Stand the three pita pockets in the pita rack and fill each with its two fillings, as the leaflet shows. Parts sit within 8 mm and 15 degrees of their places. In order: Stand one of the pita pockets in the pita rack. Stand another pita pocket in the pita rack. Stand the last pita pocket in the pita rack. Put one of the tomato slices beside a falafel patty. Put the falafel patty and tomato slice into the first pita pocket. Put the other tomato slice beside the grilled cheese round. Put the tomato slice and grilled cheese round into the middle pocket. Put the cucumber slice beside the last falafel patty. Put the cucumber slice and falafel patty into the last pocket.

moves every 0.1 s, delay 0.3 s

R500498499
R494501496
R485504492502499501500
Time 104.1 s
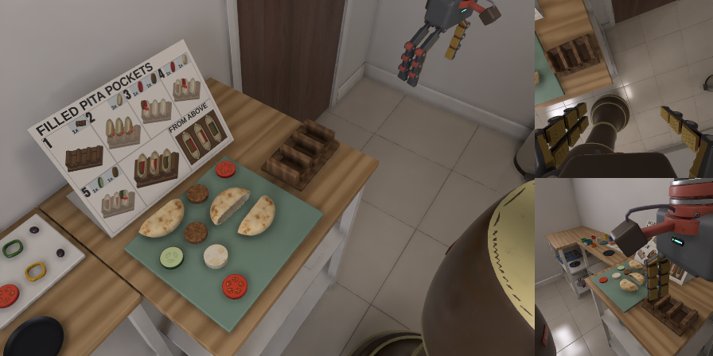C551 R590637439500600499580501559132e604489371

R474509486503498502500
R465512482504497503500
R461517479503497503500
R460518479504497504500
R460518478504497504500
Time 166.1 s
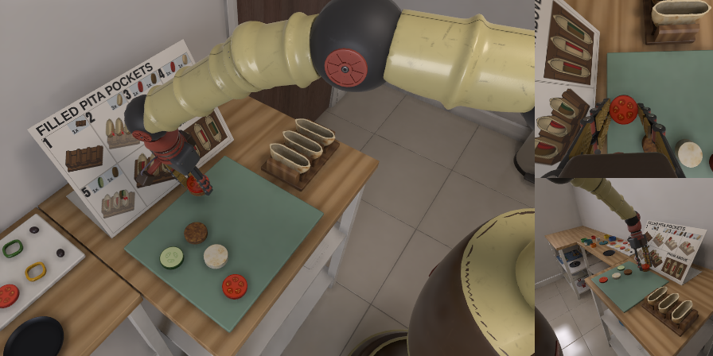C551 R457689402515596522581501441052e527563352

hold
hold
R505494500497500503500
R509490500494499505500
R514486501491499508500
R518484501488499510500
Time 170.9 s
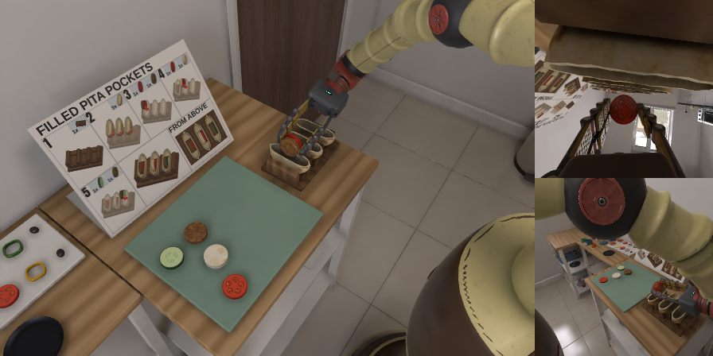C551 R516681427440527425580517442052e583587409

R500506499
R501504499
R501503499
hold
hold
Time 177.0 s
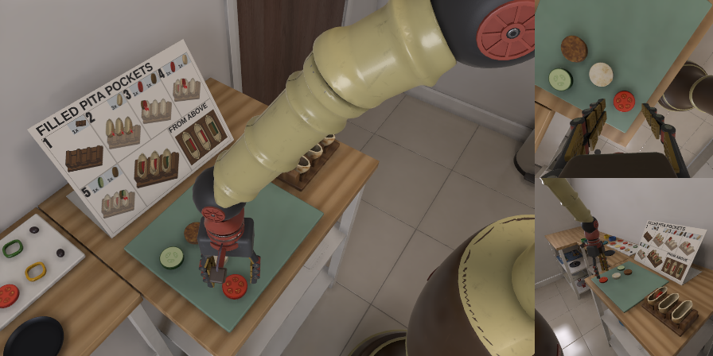C551 R482689342499600500600501493072e547538329

R502512500
R502507500
R502503500
hold
hold
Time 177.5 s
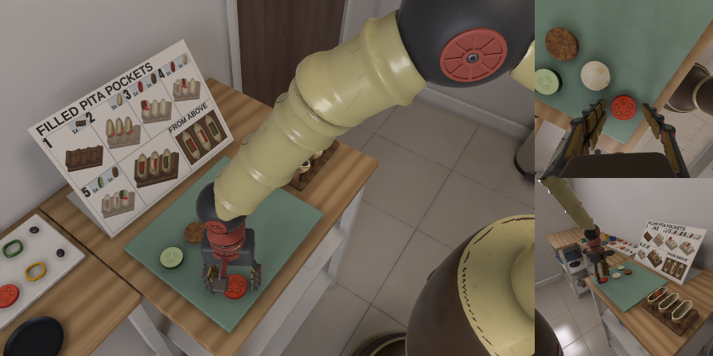C551 R482698342500600500600500493072e543543330

hold
R501498500500500500476
hold
hold
hold
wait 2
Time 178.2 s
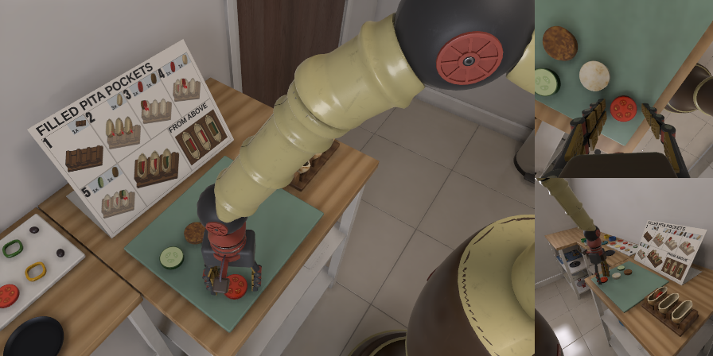C551 R482699342500600500600500493071e542544330

hold
hold
hold
hold
hold
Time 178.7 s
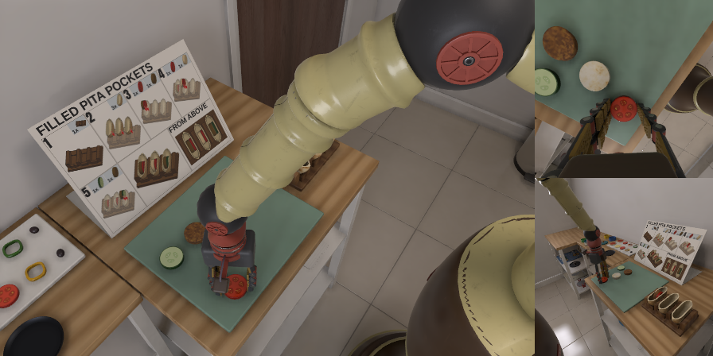C551 R482699342500600500600500493052e542544330

hold
R501492500
R500486501
R498481505
R495481510
R488485520
R482490529
R479497534
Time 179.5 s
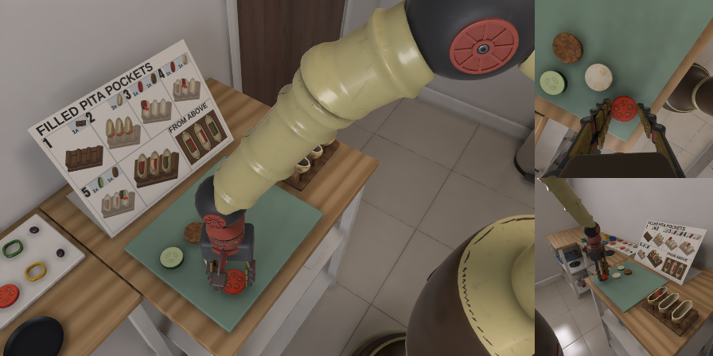C551 R481694344499600500600501493052e544542330

R480502532
R488505520
R496506507
R501505499
R502504498
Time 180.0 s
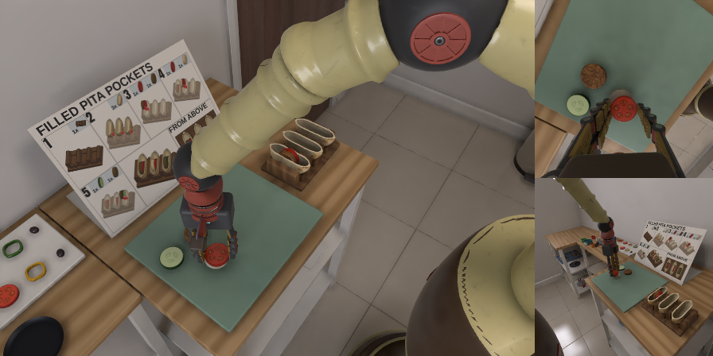C551 R471692359500600499600500493052e540545337

hold
hold
hold
R502498500
hold
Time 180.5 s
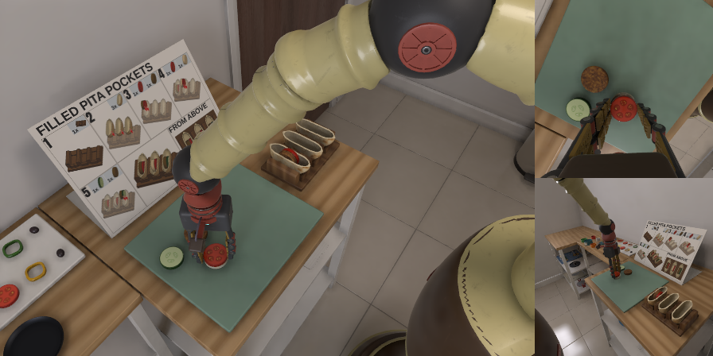C551 R471695359500600500600500493052e539548338

hold
hold
hold
R502498499
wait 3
R501499500500500500516
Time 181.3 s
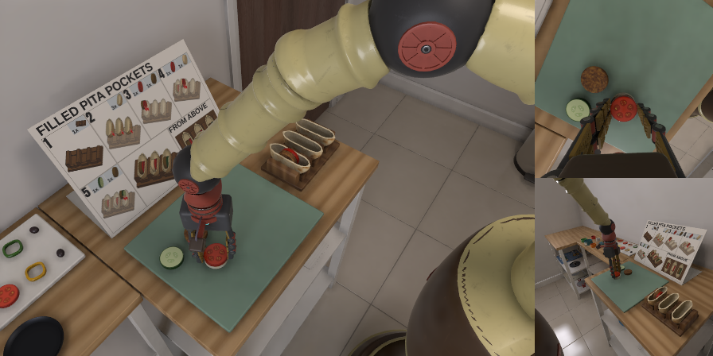C551 R471695359500600500600500493052e539548338

hold
hold
hold
hold
hold
hold
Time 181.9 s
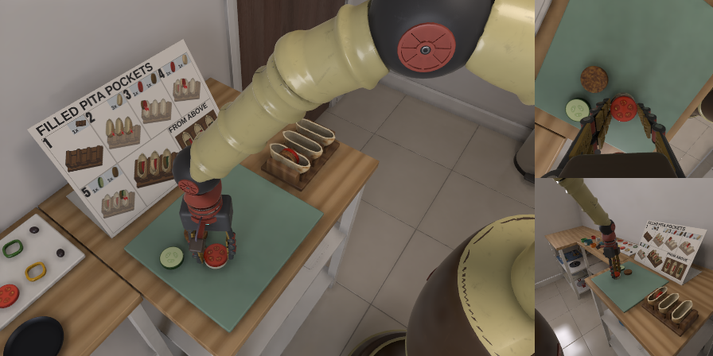C551 R471695359500600500600500493053e539548338

hold
hold
hold
R502498499503500500500
R502499499506500500500
R501501497510500500500
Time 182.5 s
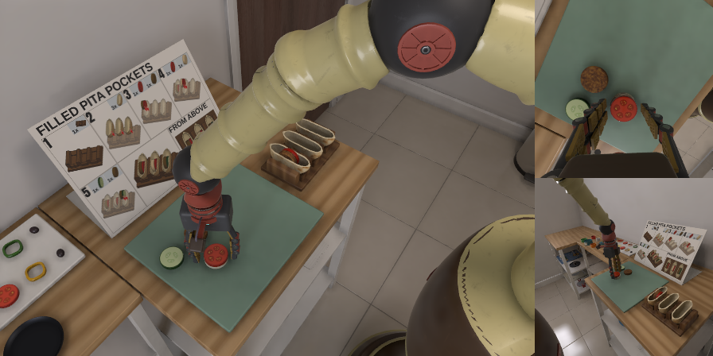C551 R471695359500600500600500493068e539548338

R501502497513500499500
R500503498514500499500
R500503499513499500500
R501503500509499500500
R501502501506500500500
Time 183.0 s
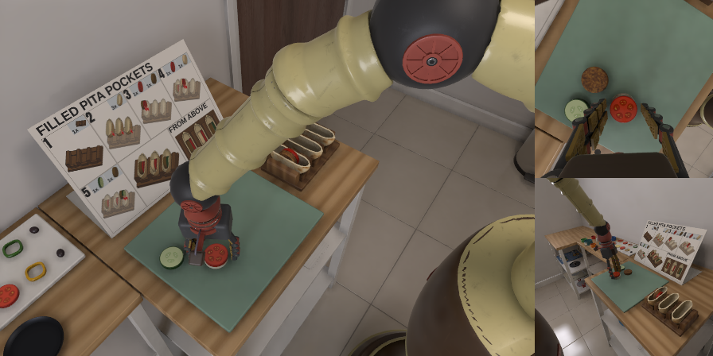C551 R471696358501599513600500493068e538548333

hold
hold
hold
R502498499500500500476
hold
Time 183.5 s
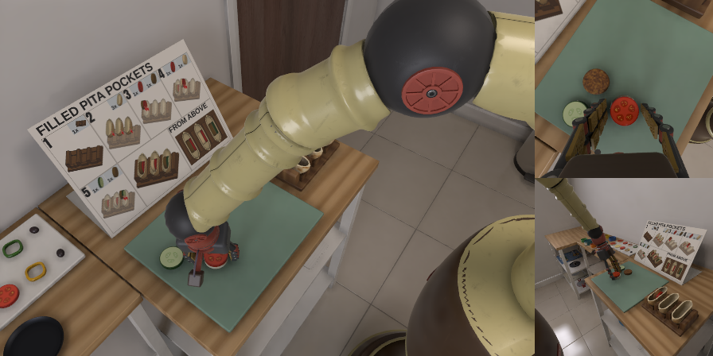C551 R471698359501596527600501494068e536551328

hold
hold
hold
hold
hold
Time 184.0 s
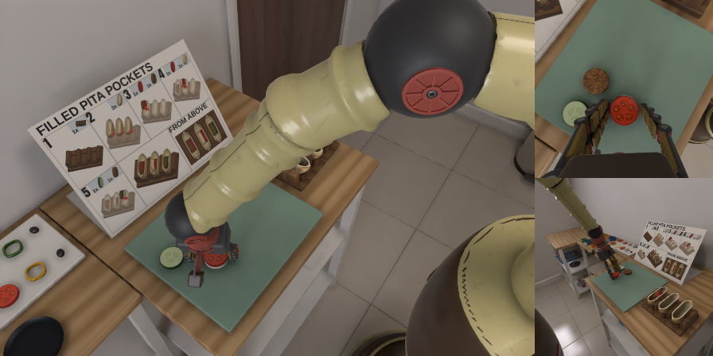C551 R471698358501596527600501494060e536551328

hold
hold
hold
hold
hold
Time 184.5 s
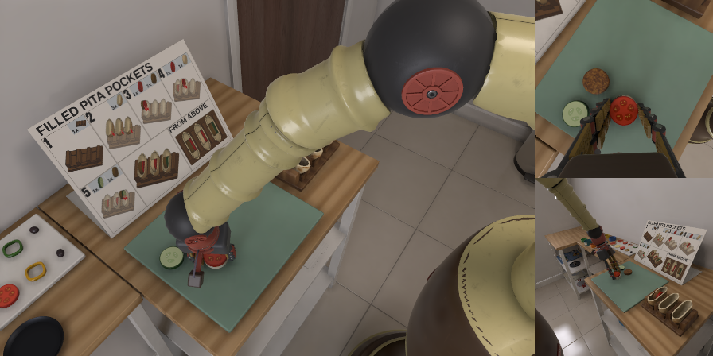C551 R471698358501596527600501494052e536551328

R502494501
R502490501
R503484502
R503481503
R503479504
R504481504
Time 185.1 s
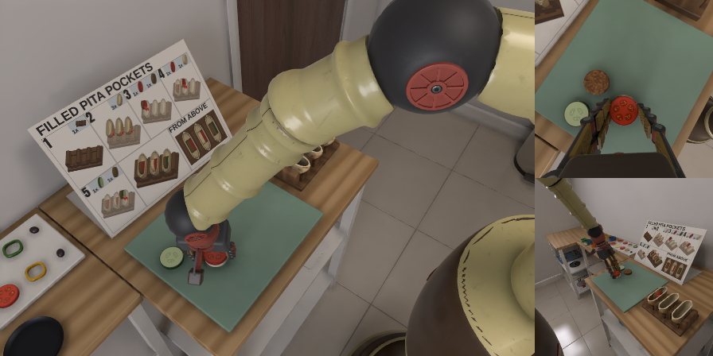C551 R471696359501596527600501494052e537550328

R503484503
R503489501
R502494500
hold
hold
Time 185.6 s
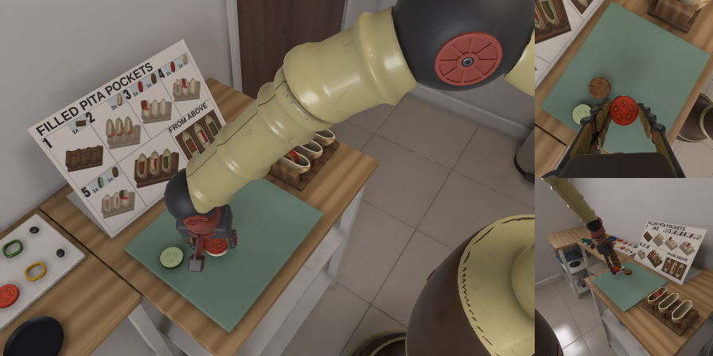C551 R472688361501596527600501494052e541544329

hold
R504494504497501502500
R507490508493501503500
R511487514488502505500
R514486518486503506500
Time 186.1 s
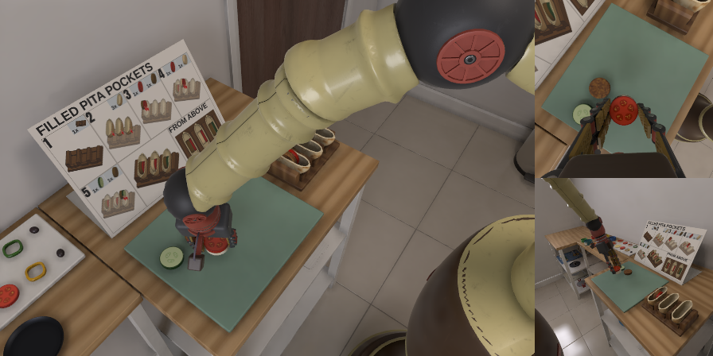C551 R472687361501596527600501494052e541543329

R514486521485504507500
R513487522484504507500
R514488522484503507500
R514488523485503507500
R516489524485504507500
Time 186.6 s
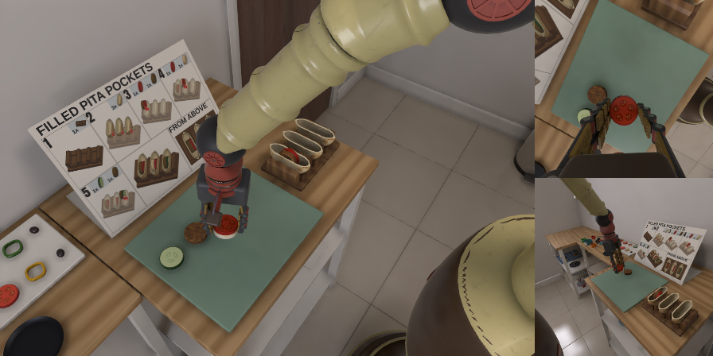C551 R477682368493599508599508489052e550536338

R518490525484504507500
R518492525484503507500
R517492526485503508500
R519493526485503507500
R519493526485504507500
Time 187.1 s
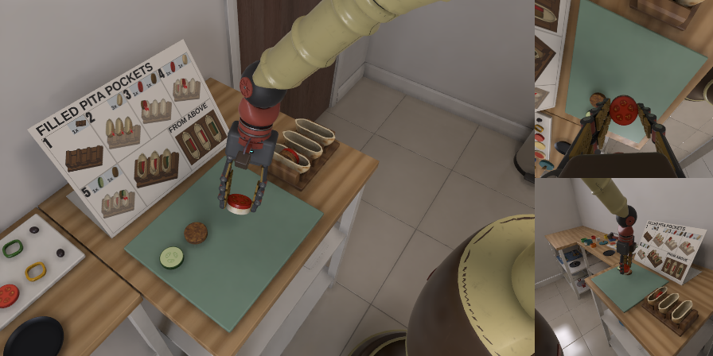C551 R486676381479595478596517478052e559534353

R520494526485503507500
R520495527485503507500
R520496529485503507500
R521497530485504507500
R522498531484504507500
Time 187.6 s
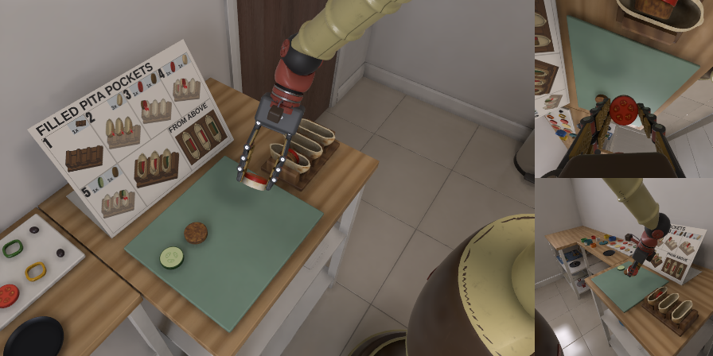C551 R495674395465582455592522468052e567540369

R523498533484503507500
R527500536485503506500
R531502540485503506500
R533504541485503507500
R532505541485503507500
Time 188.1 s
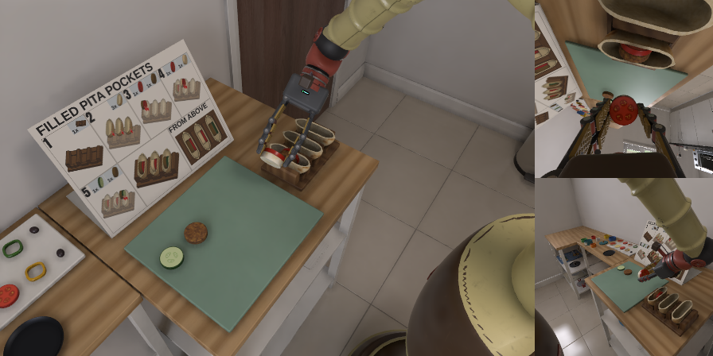C551 R506673412452561437587522456052e574553389

R528506536485504507500
R524507530485504506500
R517509520489503505500
R511510512493501503500
R505509505
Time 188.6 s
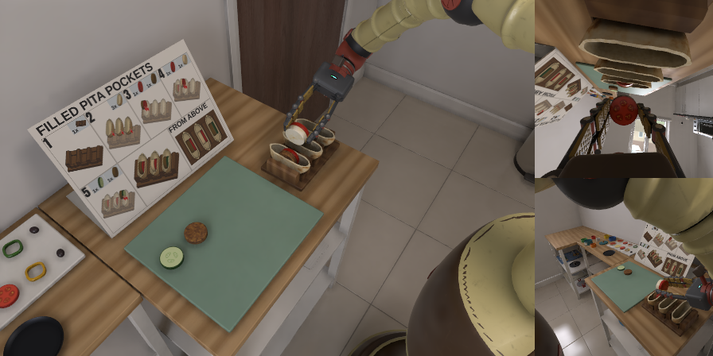C551 R522675433442536427581519445052e585576409

R502507502
hold
hold
hold
hold
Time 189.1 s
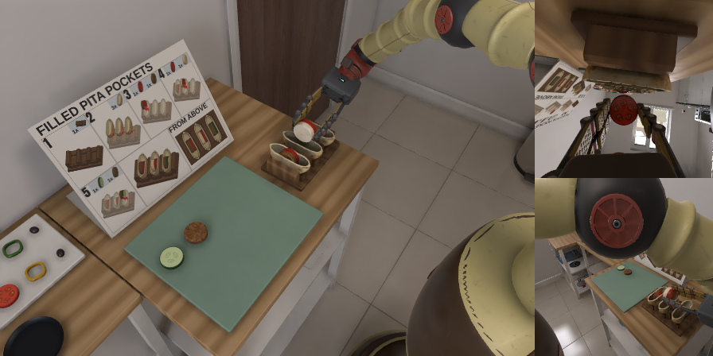C551 R526680439440527425580517442052e589591415

hold
hold
R499499498
R498499497
hold
R499498498
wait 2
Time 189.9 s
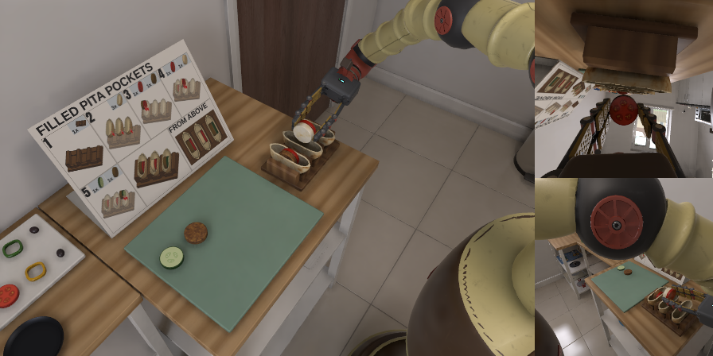C551 R526681439440527425580517442052e589591415

R500499498
R500501498
R500503498
R500504499
R500504499
R501504499
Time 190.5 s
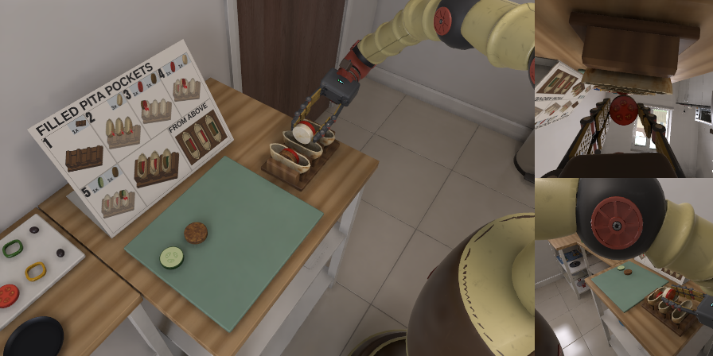C551 R525681439440527425580517442052e588591415

R501505499500501500500
R501504499
R500503498
R500501499
R500500498
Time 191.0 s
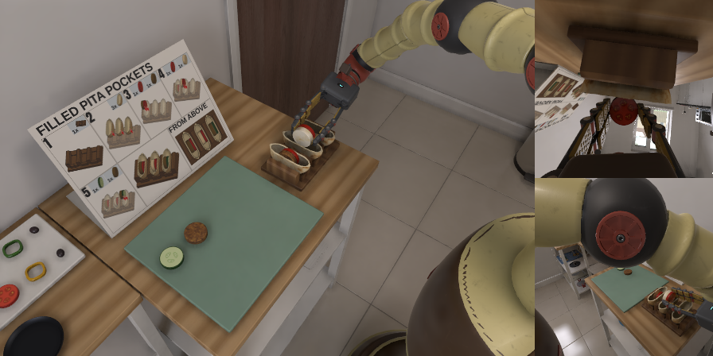C551 R526685439439527425579517442052e588594416

hold
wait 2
R500499499500500500515
R500499499500500500514
hold
hold
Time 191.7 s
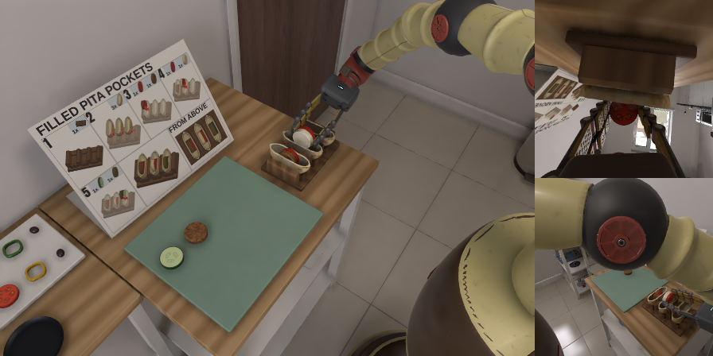C551 R526686439439527425579517442052e589595416

hold
hold
hold
hold
R499493498
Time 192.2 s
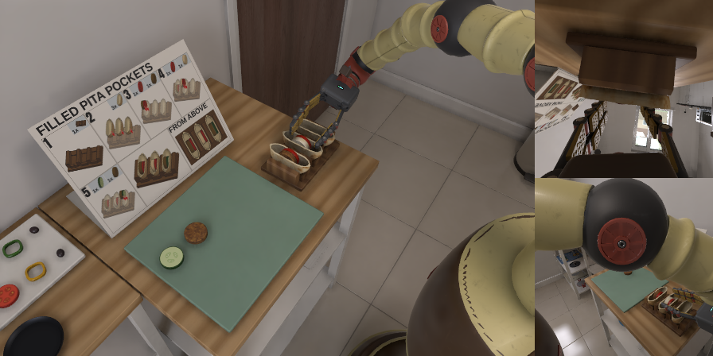C551 R526686439439527425579517442066e589596416

R499487498501500499500
R500481498502500498500
R500479498503500498500
R500481499504500497500
R498484498505500496500
R494486493507501493500
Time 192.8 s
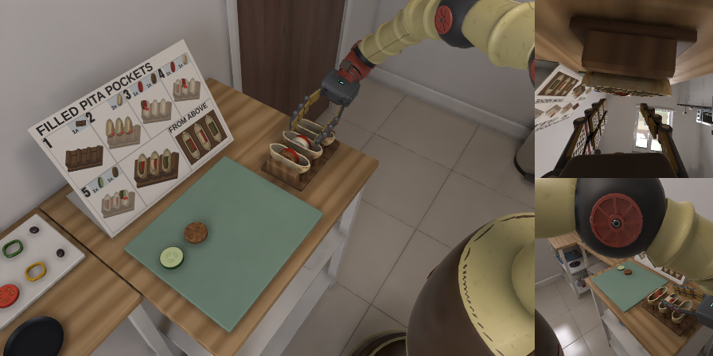C551 R526681439439529426579517442066e589591415

R489488486510501491504
R482489477511501490500
R477490470511501490500
R472491466511501490500
R468492464512500490503
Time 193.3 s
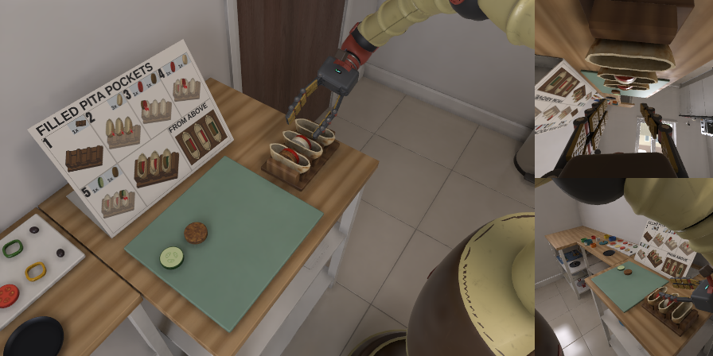C551 R522674435442545432580515442066e587574409

R465493462511500489500
R464492462511501490500
R464493461511501490500
R465494461511501490500
R466497462511501490504
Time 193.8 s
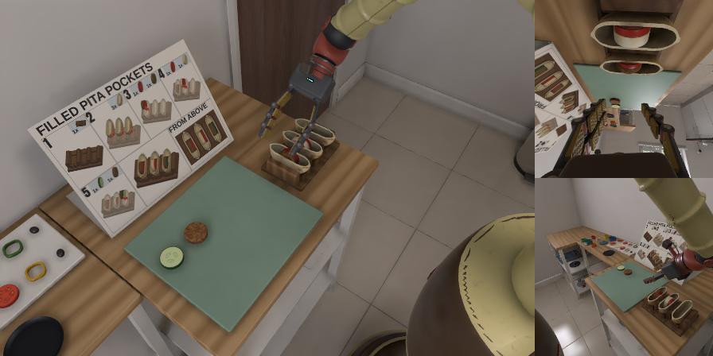C551 R506671417452567444582511444069e577553392

R468498466511501491500
R469500468510501492500
R470501470509501492500
R471504470509501493504
R472505471509501493500
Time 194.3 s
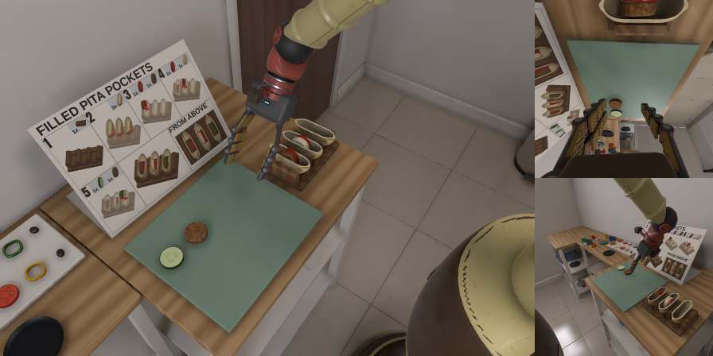C551 R487670398465585460582507444069e565540372

R474507470509501493500
R474507471509501493500
R473510471509501493500
R472513471509501492503
R471514471509501492500
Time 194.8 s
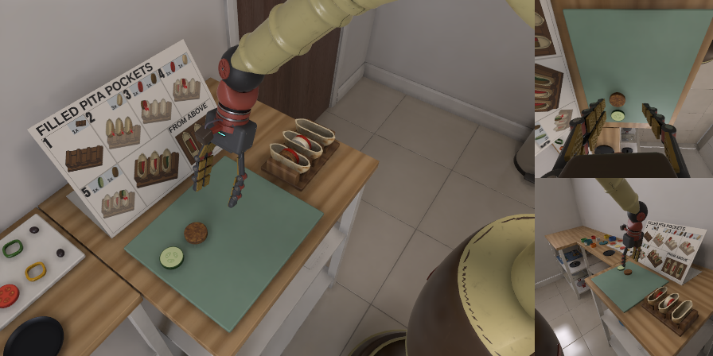C551 R473673384476593474582505443073e553537358

R472515471508502493500
R472517471508501493500
R471518473509501493503
R476516478507501495495
R483510484505501497500
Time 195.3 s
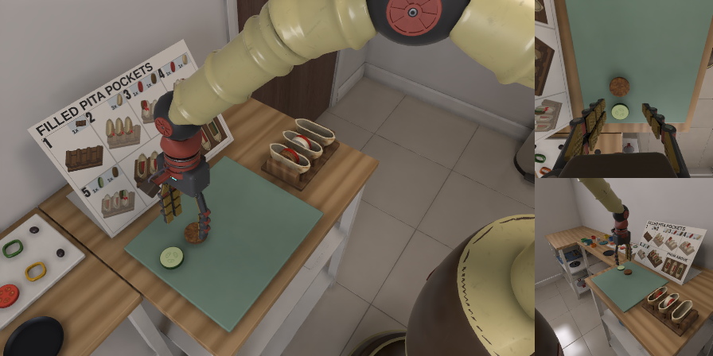C551 R455682367492599491581501442075e538544346

R493503492
hold
hold
hold
hold
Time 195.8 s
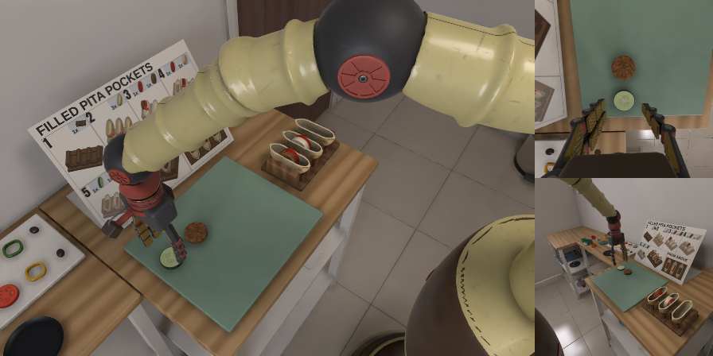C551 R445689359500600500581500441072e527554338

hold
hold
hold
R503497501
hold
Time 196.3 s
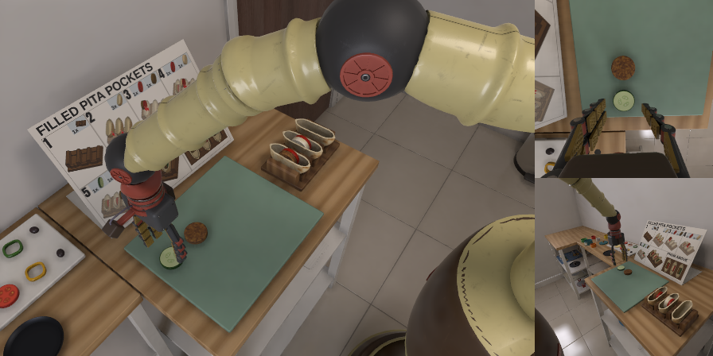C551 R446689359499600500581501441072e527554338

R503498501
hold
hold
R501504500
R500511499
R501516499
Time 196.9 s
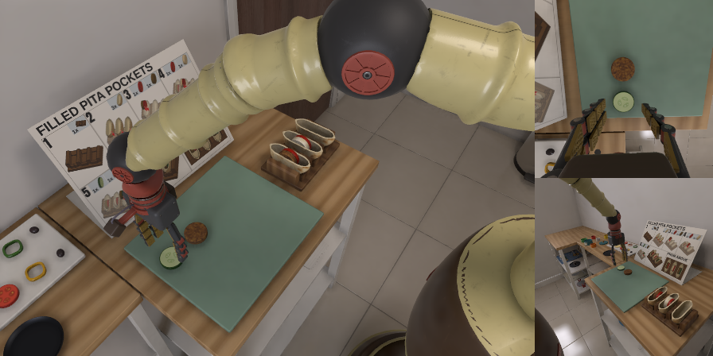C551 R446689359499600500581501441072e527554338

R501516499
R503515500
R503511500
R502506500
R502503500
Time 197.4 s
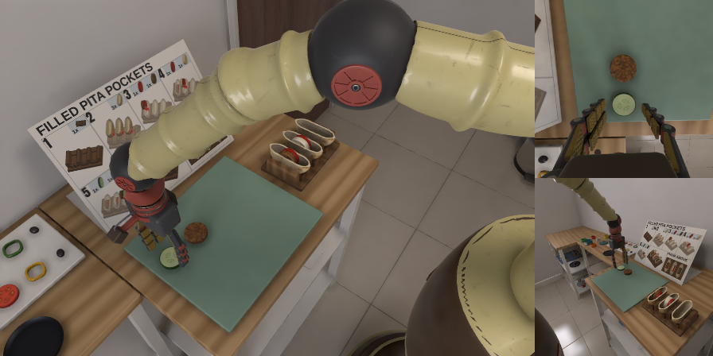C551 R446695359499600500581500441072e525558339

hold
hold
hold
R501498499500500500476
hold
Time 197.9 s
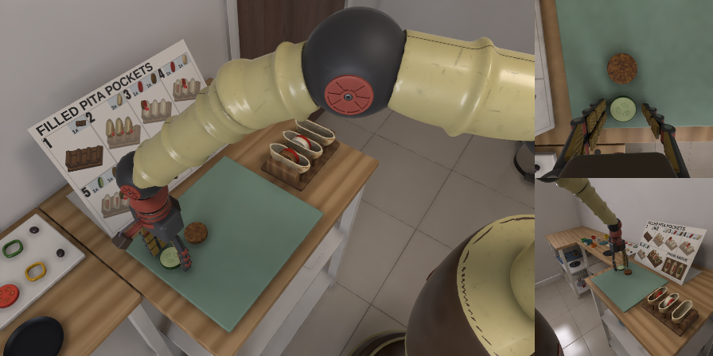C551 R446699359499600500581501441072e524561339

hold
hold
hold
hold
hold
hold
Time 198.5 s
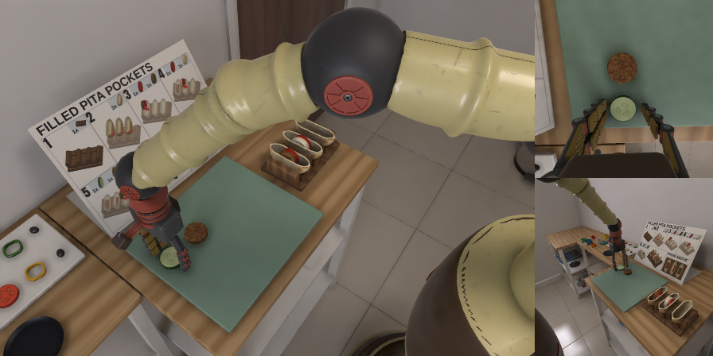C551 R446699359499600500581500441069e524561339

hold
hold
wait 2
R501492500
R501485501
R503480504
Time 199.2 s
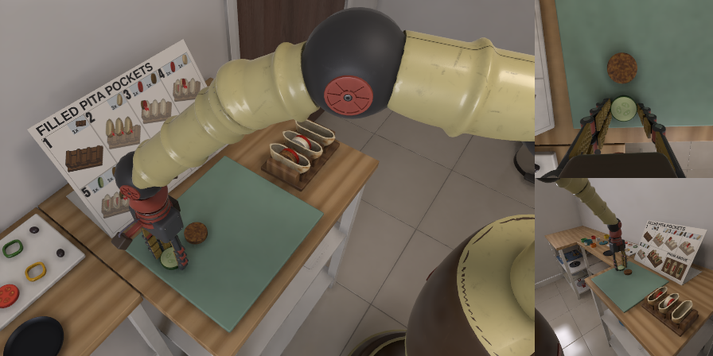C551 R446699359499600500581500441052e524561339

R508481509
R514484519
R521489527
R524496530
R523502528
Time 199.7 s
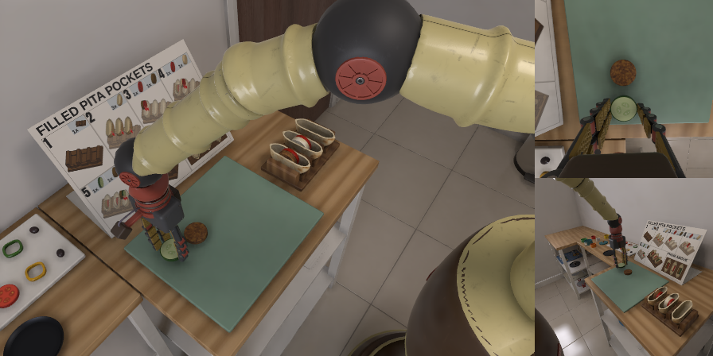C551 R448692362499600500581501441052e526556339

R515507517
R506507506
R502506500
R501504500
hold
